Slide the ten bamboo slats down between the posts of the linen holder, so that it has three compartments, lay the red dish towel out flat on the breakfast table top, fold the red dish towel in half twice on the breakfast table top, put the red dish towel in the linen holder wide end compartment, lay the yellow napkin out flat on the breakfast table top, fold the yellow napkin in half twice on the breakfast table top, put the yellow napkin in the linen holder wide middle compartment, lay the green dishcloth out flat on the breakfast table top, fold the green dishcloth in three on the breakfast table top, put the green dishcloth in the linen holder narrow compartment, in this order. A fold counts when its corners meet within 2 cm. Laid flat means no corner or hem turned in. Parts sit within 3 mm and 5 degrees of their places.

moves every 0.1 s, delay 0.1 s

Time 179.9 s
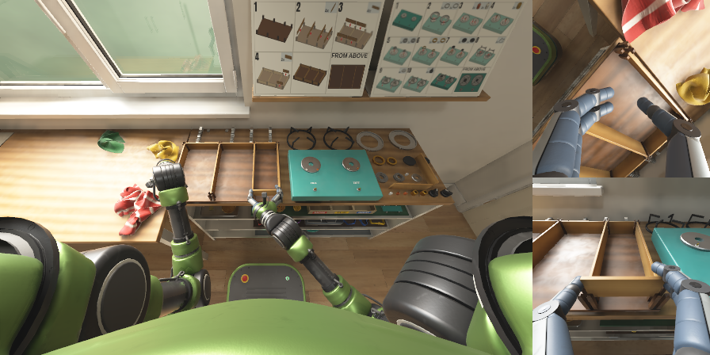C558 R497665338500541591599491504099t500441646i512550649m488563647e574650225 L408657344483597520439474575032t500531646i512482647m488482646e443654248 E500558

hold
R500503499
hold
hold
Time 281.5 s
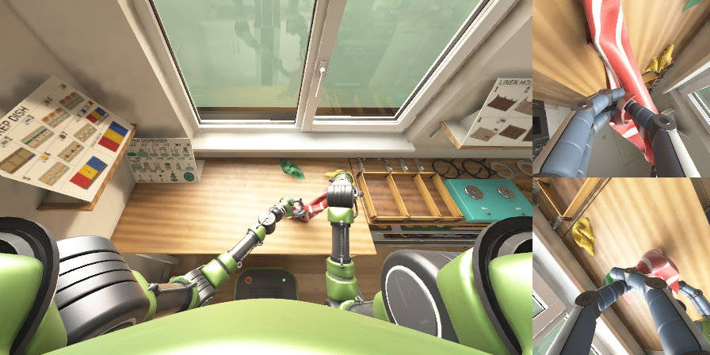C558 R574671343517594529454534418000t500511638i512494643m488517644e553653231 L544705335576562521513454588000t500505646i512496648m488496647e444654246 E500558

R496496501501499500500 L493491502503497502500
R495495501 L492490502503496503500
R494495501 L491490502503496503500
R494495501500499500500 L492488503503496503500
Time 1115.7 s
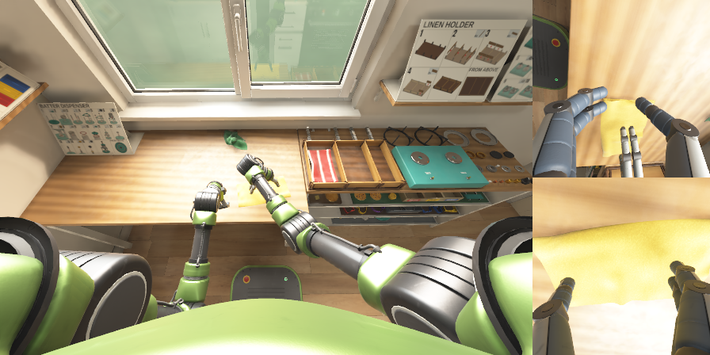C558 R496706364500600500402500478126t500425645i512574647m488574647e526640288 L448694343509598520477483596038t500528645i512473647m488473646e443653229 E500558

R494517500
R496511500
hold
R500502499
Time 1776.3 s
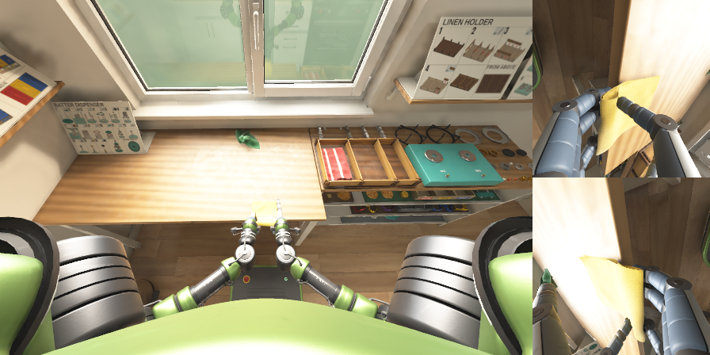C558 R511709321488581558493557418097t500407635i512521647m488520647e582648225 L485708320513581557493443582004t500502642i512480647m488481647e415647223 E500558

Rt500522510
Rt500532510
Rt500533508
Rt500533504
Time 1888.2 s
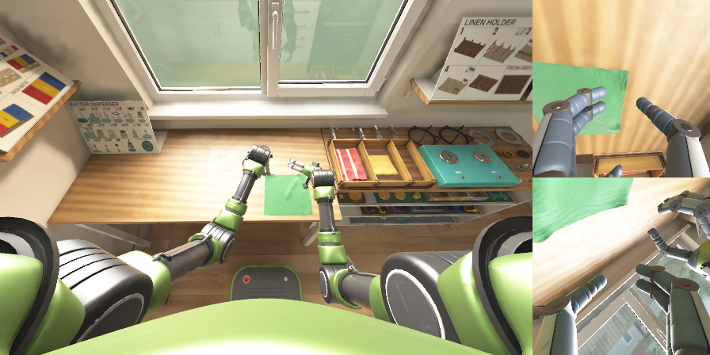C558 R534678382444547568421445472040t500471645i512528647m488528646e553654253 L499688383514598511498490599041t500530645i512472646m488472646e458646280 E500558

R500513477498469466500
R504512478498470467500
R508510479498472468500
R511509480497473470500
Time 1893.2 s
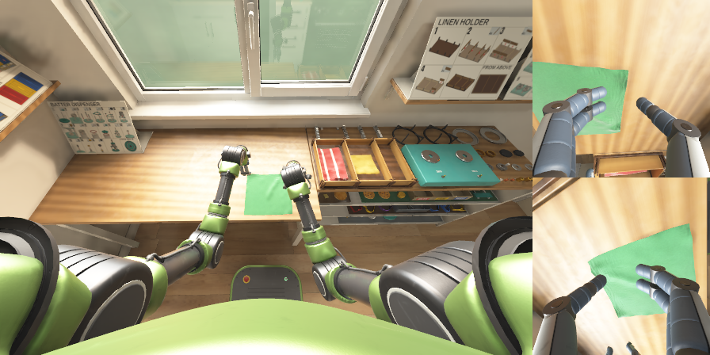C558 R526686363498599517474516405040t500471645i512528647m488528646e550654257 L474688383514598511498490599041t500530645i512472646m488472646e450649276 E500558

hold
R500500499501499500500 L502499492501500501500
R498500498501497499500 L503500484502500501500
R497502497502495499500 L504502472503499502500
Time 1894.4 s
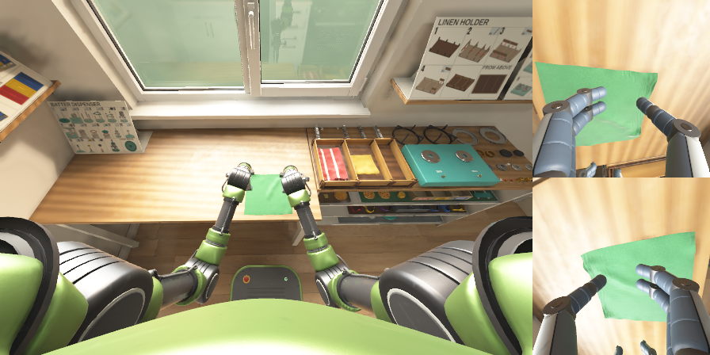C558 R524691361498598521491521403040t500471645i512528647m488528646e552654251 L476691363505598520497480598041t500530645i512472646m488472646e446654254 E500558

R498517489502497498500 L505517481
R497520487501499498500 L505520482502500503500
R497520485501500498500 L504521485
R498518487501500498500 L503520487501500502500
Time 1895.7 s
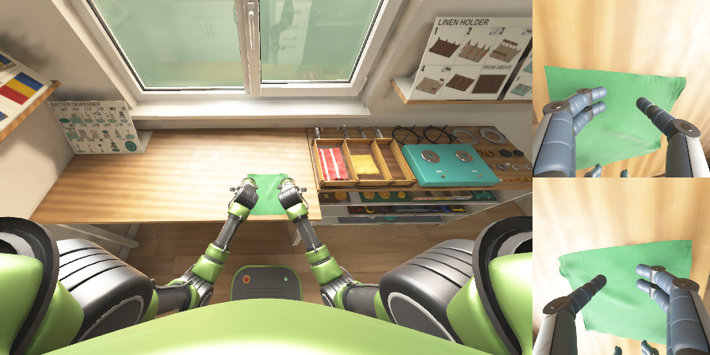C558 R523702354501597524496524403040t500471645i512528647m488528646e555654243 L478703354500597524497476597041t500530645i512472646m488472646e443654245 E500558

R503500537 L497498537
R502499547498500500500 L496498546498500500500
R501498551498500500500 L496497551498500500500
R500498550498500500500 L497497551498500500500
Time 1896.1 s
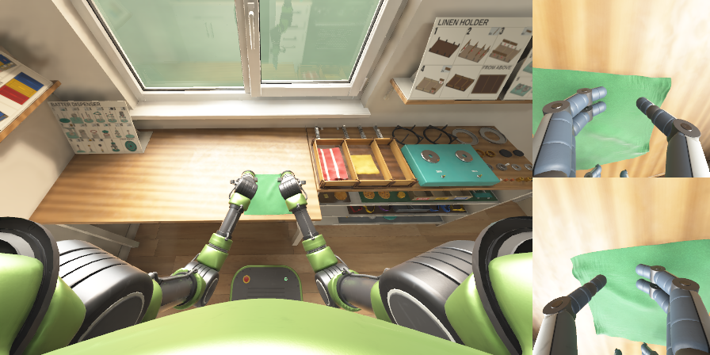C558 R523703363501597523496523403040t500471645i512528647m488528646e551654252 L478703363500597523497477597041t500530645i512472646m488472646e446654253 E500558

R500498547 L497498548
R500500544499500500500 L496499544499500500500
R501501543 L496502541
R502504541 L496504538
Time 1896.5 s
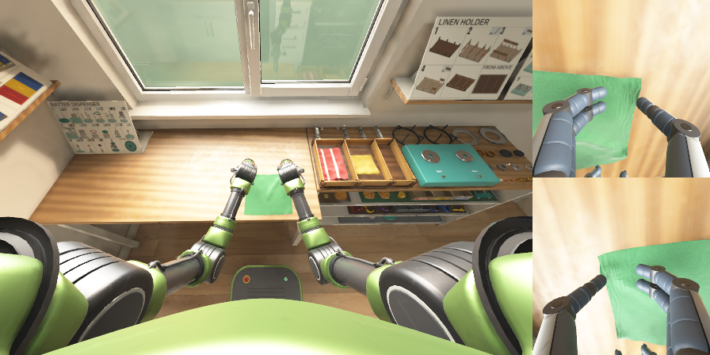C558 R523703380501598521496521402040t500471645i512528647m488528646e547652266 L477702380500598521497479598041t500530645i512472646m488472646e451651267 E500558

R501505536 L497505533
R501507529 L498506526
R501507519 L499507516
R502508510 L500508508
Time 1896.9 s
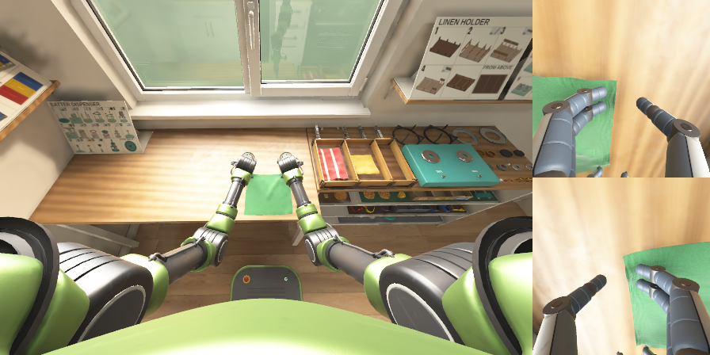C558 R523705391501598520496520402040t500471645i512528647m488528646e545648278 L476704391500598520497480598041t500530645i512472646m488472646e453648278 E500558

R501509504 L500509502
R500509501 L501509500
R500509499 L500509500
R500507499 L500508500
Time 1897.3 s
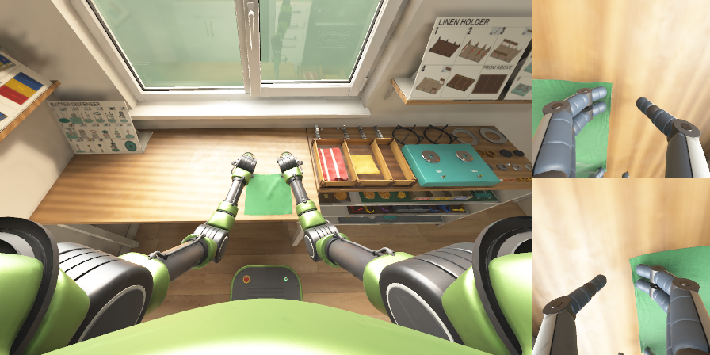C558 R524708394501598521496521402040t500471645i512528647m488528646e544647281 L476707392500598521497479598041t500530645i512472646m488472646e453647280 E500558

R502505498 L498505500
R504503498 L497503500
R506503498 L496502499
R506503499 L496502500
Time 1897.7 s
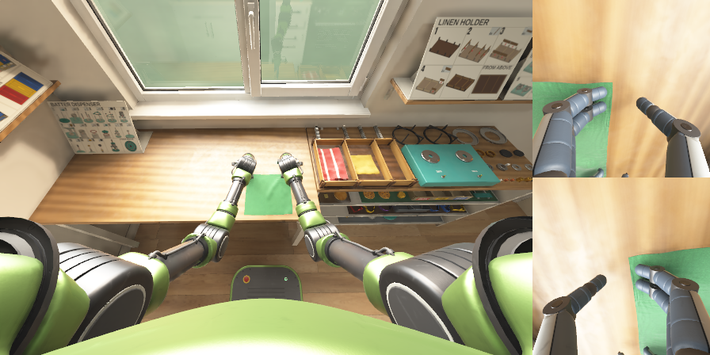C558 R524709394501598521496521402039t500471645i512527646m488527646e544647282 L475709393500598521497479598040t500530645i512472646m488472646e453647281 E500558

R505502499m500501501
Ri500502501m500502501 L498500499m500499501
R503497498 L498496498i500499501
R502491498 L498490498
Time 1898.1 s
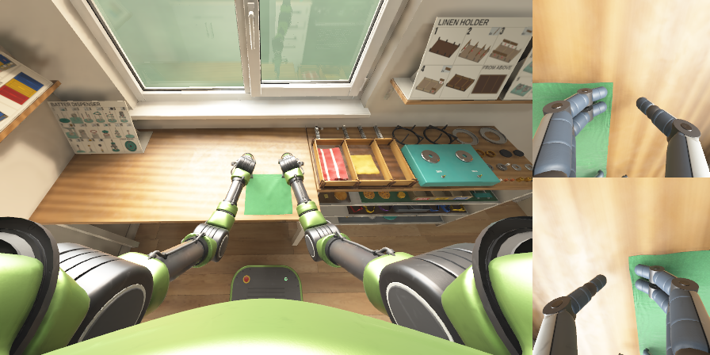C558 R525709394500598521496521402039t500471645i512527646m488527646e545647282 L475709393500598521497479598040t500530645i512472646m488473646e453647281 E500558

R502485497i500503501m500502501 L499486497
R500481495i500501500m500501500 L501482495
R499482485501500500500 L503484484501500500500
R498486473502500500500 L504486472502500500500
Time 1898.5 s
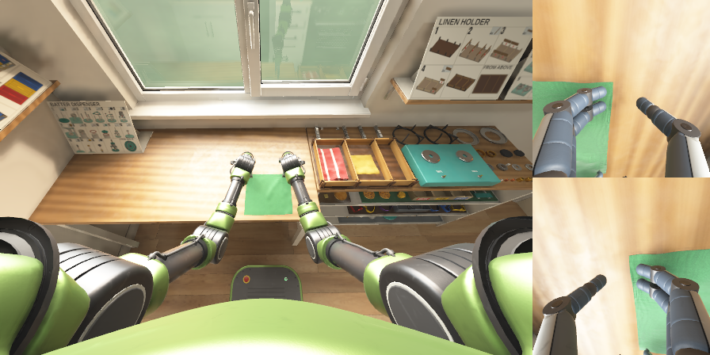C558 R526705392501598521496521402041t500471645i512529647m488528647e545647280 L474705392500598521497479598041t500530645i512471647m488472647e453647279 E500558

R496490457502500500500i500499500 L505490457
R495492446502500500500 L506492446502500500500
R494494442502500500500m500499500 L506494443502500500500
R495496444502500500500 L505496444
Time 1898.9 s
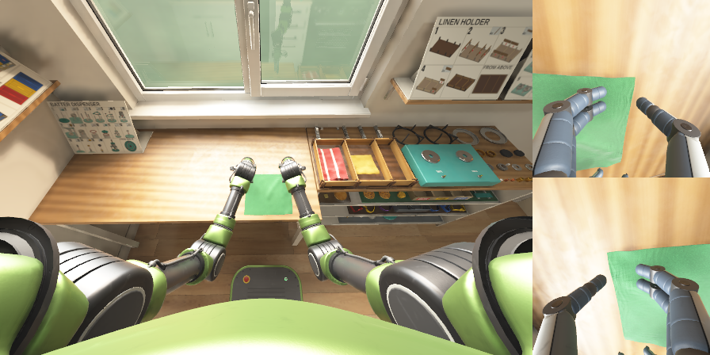C558 R525702380501597523496523403040t500471645i512528647m488529647e547651269 L476702379500597523497477597041t500530645i512471647m488472647e451651269 E500558

R496499450 L505497451501500500500
R497501455 L504499456
R498503460 L504501461
R498503463 L503503463
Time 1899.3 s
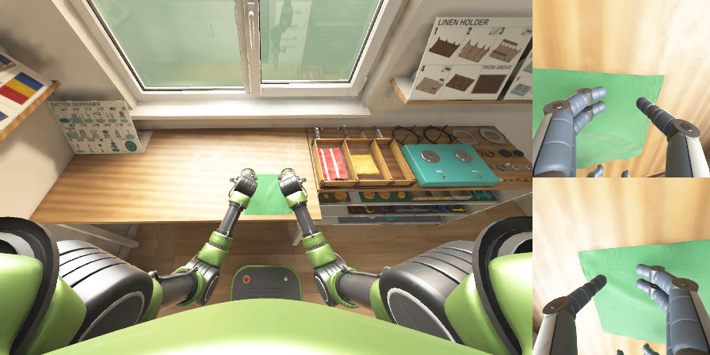C558 R523701365501597525496525403040t500471645i512528647m488528647e551654254 L478701364500597524497476597041t500530645i512471647m488472647e447654254 E500558

R499503468 L502504469
R499503475 L502504476
R500502484 L501503485
L501502492
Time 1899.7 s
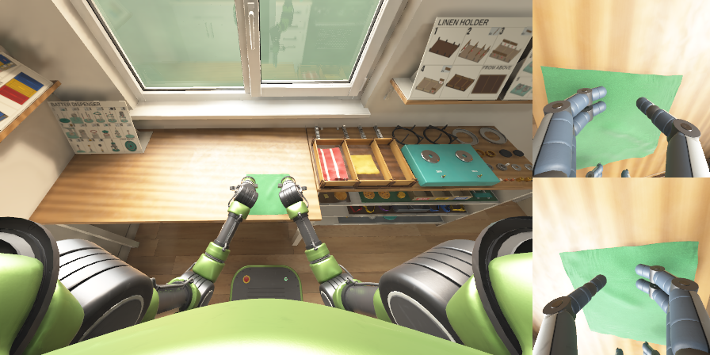C558 R523703355501597524496524403040t500471645i512528647m488528647e554654245 L478702355500597524497476597041t500530645i512471647m488472647e444654246 E500558

R500500497
hold
hold
hold
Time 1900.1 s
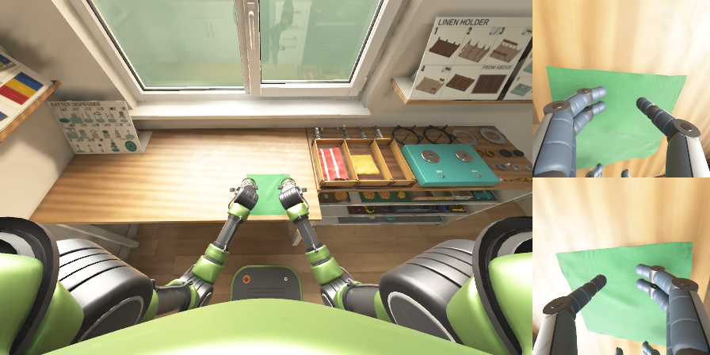C558 R523703354501597524496524403040t500471645i512528647m488528647e555654243 L478703353500597524497476597041t500530645i512471647m488472647e443654244 E500558

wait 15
R500503500 L500503500
R499507500 L501507500
R499512500 L500512500
R499515500 L500514501
R500514500 L500514500
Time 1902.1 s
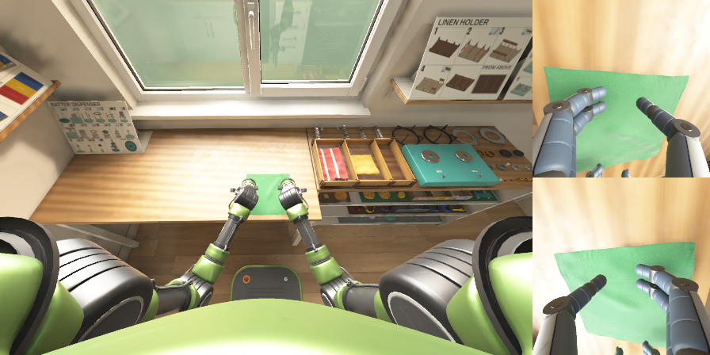C558 R523705354501597524496524403040t500471645i512528647m488528647e555654244 L479705354500597524497476597041t500530645i512471647m488472647e443654245 E500558

R500511500 L500511500
R500507499 L500507498
R500503498
R500501496 L500501496
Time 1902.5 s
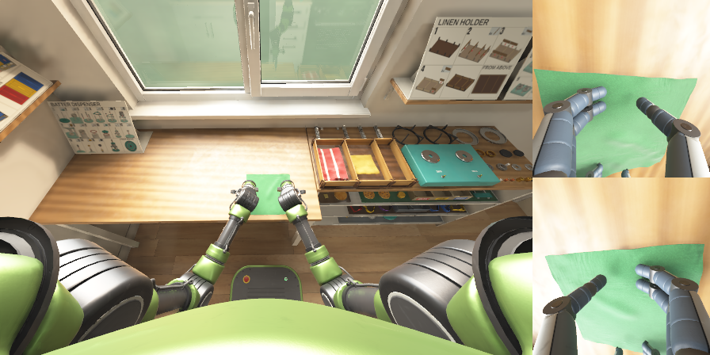C558 R523709354501597524496524403040t500471645i512528647m488528647e554654244 L479709354500597524497476597041t500530645i512472647m488472647e443654245 E500558

R500501494i500501500m500501500 L500501495
R500501492 L501501492
R500501489 L501501490m500499500
R500501487i500503500 L500501487i500498500
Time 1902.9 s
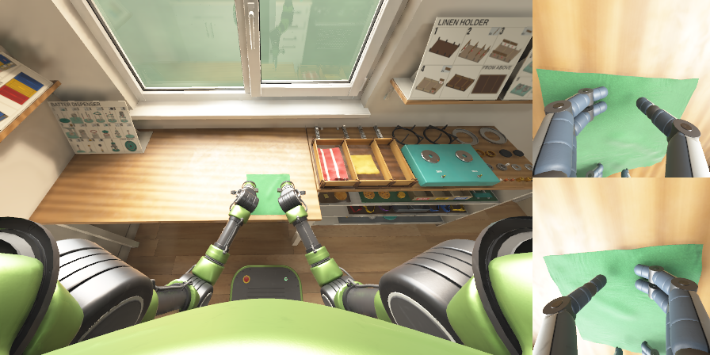C558 R523709353501597524496524403038t500471645i512526646m488526646e555654243 L479709353500597524497476597039t500530645i512473646m488473647e443654244 E500558

R500501485m500503500 L499500485
R500502484i500504501 L499500482m500498500
R500502482m500504501 L500500481
R500501480 L500501480i500497500
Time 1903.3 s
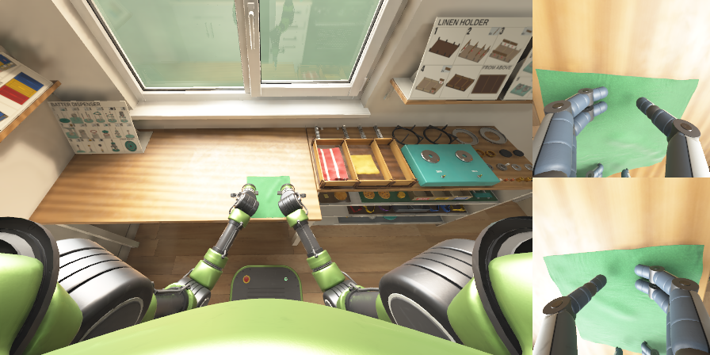C558 R523709349500597524496524403039t500471645i512526646m488527646e556654240 L479709349500597524497476597039t500530645i512473646m488473646e441654241 E500558

R500500479i500505501 L499501480m500498500
R499501479i500505501m500504501 L499501480i500497501
R499501480 L499501480
R499501480 L498500481
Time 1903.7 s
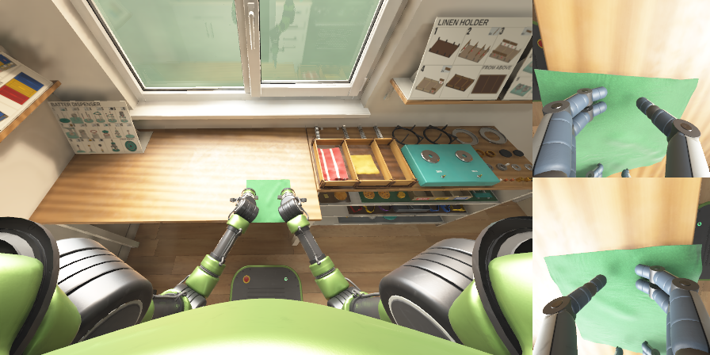C558 R523709344500597524496524403040t500471645i512528646m488527646e559654235 L479709343500597524497476597040t500530645i512473646m488473646e439654237 E500558

R501501481m500504501 L498500482
R501501482i500504501 L497500483m500498501
R501501483 L498501484i500496501
R500502486i500504502 L499501486i500496501m500498501
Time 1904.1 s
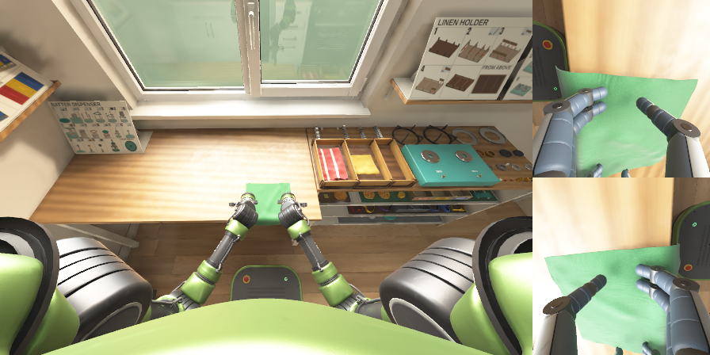C558 R523709339501597524496524403040t500471645i512528646m488528646e561653231 L478709338500597524497476597040t500530645i512473646m488472646e436653233 E500558

R500502489 L500502489
R500502492 L500502492
L500502495
R501501496 L500501497i500496502
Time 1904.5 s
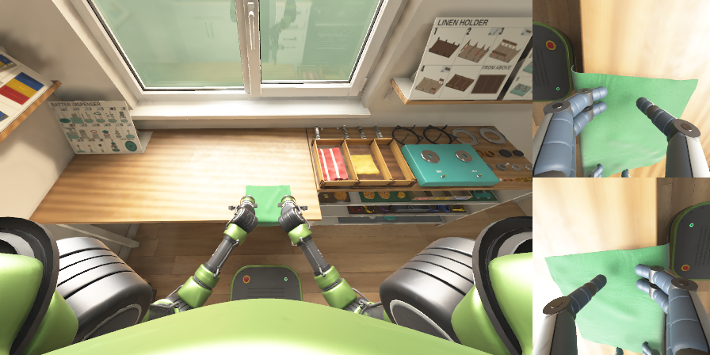C558 R523709335501597524496524403040t500471645i512527647m488528647e563652229 L478709334500597524497476597040t500530645i512473646m488472646e434653230 E500558

R501500497i500506501 L500499498
R500495497501500500500 L500494499501500500500
R500489497m500503501 L500489499i500495501
R500485498m500501500 L501485499502500500500m500499500
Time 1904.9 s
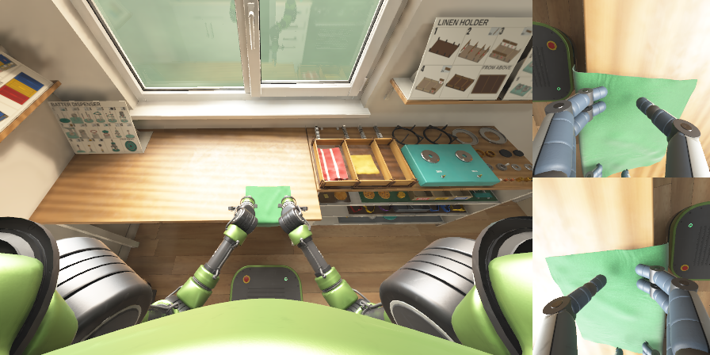C558 R523708334501597524496524403041t500471645i512529647m488529647e564652228 L478708334500597524497476597041t500530645i512472647m488471647e434653230 E500558

R500484498501500500500i500499499m500498499 L502483498i500501499m500501499
Ri500497499 L501487498i500503499
Ri500496499m500498500
R500497499 L500497499m500501500
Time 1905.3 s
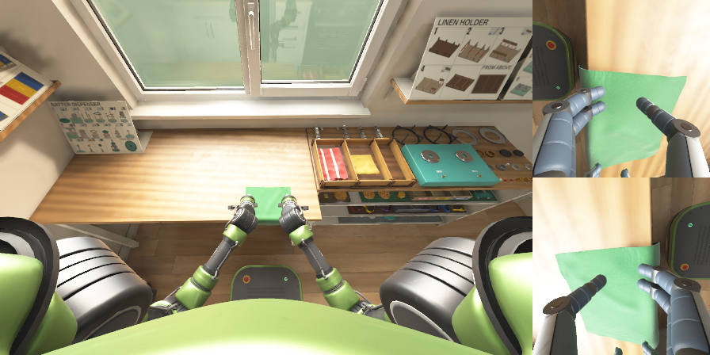C558 R523704334500597525496525403042t500471645i512531647m488529647e564652227 L478704333500597526497474597042t500530645i512470647m488471646e433652229 E500558

Rm500499500
hold
hold
hold
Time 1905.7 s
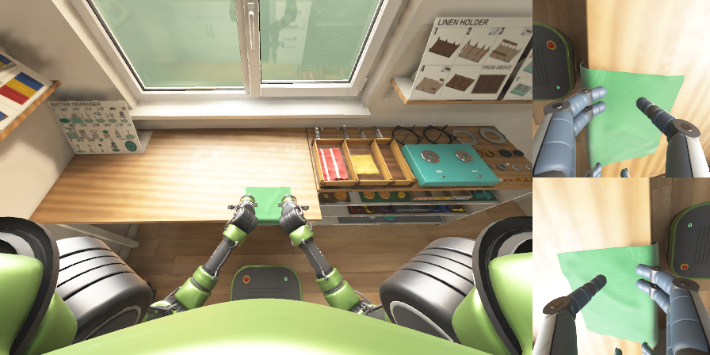C558 R523704333500597526496526403040t500471645i512528647m488528647e564652227 L478703333500597526497474597041t500530645i512471647m488472646e433652229 E500558

R500500500
L500500500
hold
hold
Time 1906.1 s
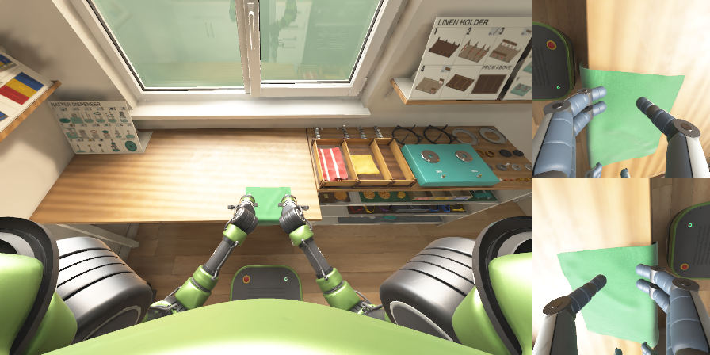C558 R523704334501597526496526403040t500471645i512528647m488528647e564652227 L478703333500597526497474597041t500530645i512471647m488472646e433652229 E500558

hold
hold
hold
hold
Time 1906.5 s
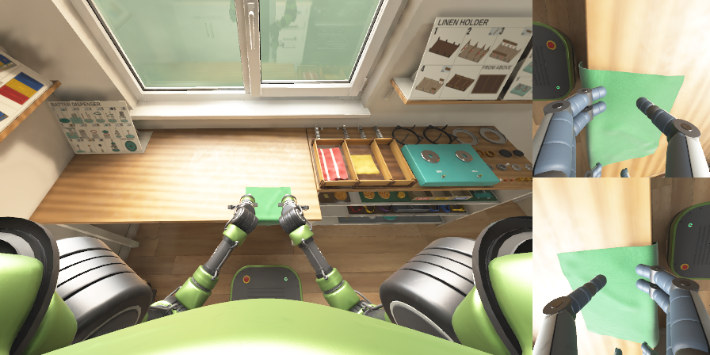C558 R523704334500597526496526403040t500471645i512528647m488528647e564652227 L478703334500597526497474597041t500530645i512471647m488472646e433653229 E500558

R500499498501500500500 L499499498
R503496493502500501500 L497497492502500499500
R505493485503499502500 L494494484503500498500
R510489474506499504500 L490491472506501496500
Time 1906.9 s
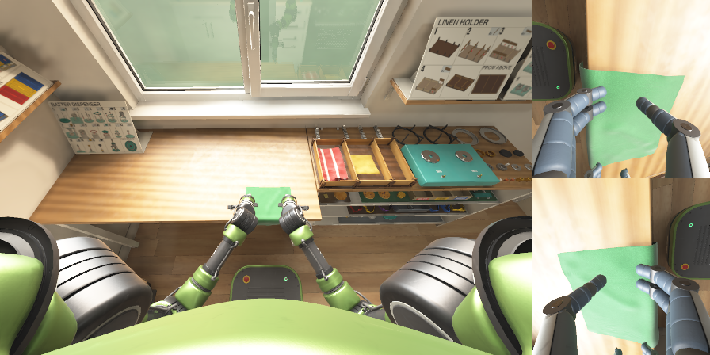C558 R523703333500597526496526404040t500471645i512528647m488528647e565652226 L478703333500597526497474597041t500530645i512471647m488472646e433652228 E500558

R514488464508499506500 L488488462508501494500
R514490460509499507500 L488491458509501493500
R511495460510500507500 L491495459510500493500
R506500463510501507500 L494500463510500493500
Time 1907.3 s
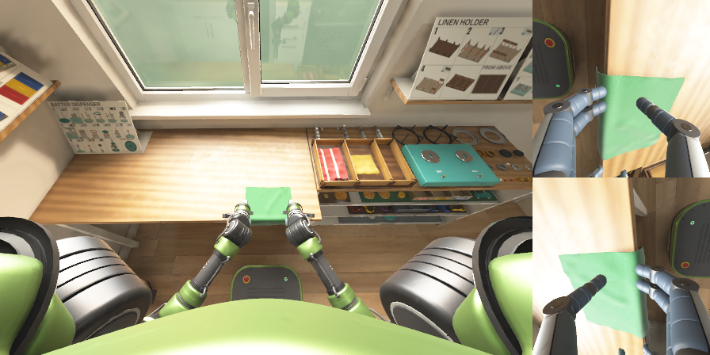C558 R526700324495594533495533406040t500471645i512528647m488528647e572647215 L475700323505594533496467594041t500530645i512471647m488472646e424648217 E500558

R502505467510501506500 L497504468510499493500
R500506474508500505500 L499506476508499494500
R499506482506500504500 L501506483506500496500
R500504490
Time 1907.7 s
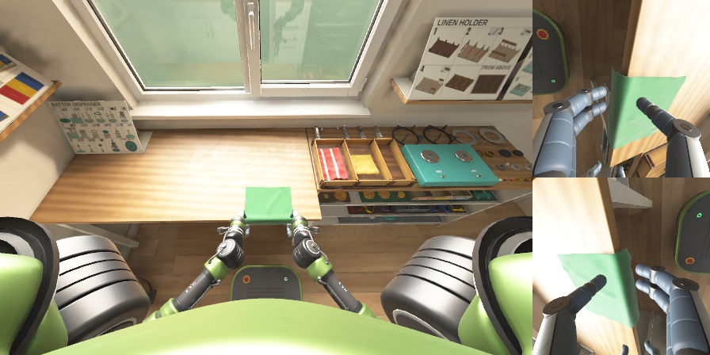C558 R528701314489590543492542410040t500471645i512528647m488528647e584641207 L474701313511590543493458590041t500530645i512471647m488472646e412642211 E500558

R500503495 L501503495502500499500
hold
hold
L500500500
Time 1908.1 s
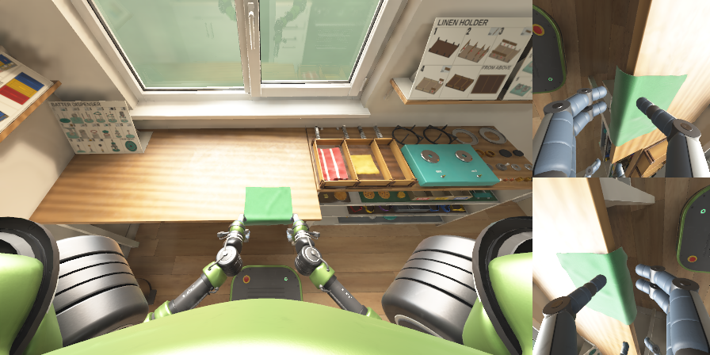C558 R528702311487588545491545411040t500471645i512528647m488528647e587639207 L474702311513588546492455589041t500530645i512471647m488472646e408641211 E500558

hold
Lt500522500i500507499m500507500
Lt500525501
Lt500524501i500506500
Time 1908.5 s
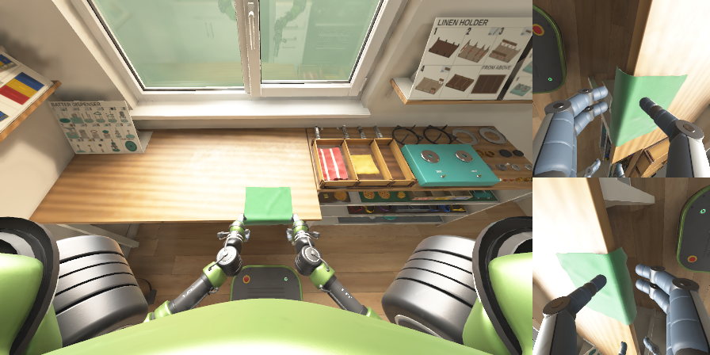C558 R528702311487588545491544411040t500471645i512528647m488528647e587639207 L474702311513588546492455589049t500541646i512475647m488475646e408641211 E500558

Lt500523497
Lt500521496
Lt500518496
Lt500513497
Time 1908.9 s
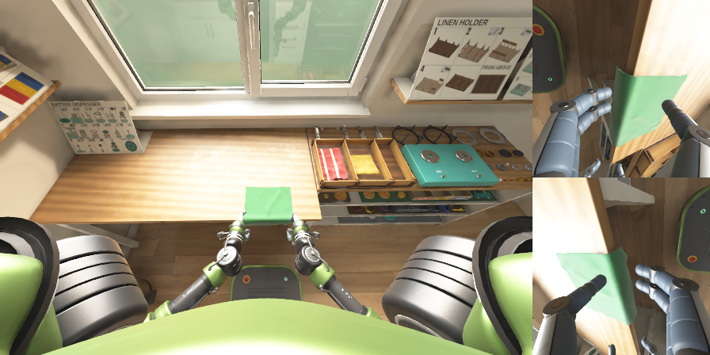C558 R528702311487588545491544411040t500471645i512528647m488528647e587639207 L474702311513588546492455589074t500570644i512479647m488479646e408641211 E500558

Lt500511497
Lt500511497
Lt500511496
Lt500511495
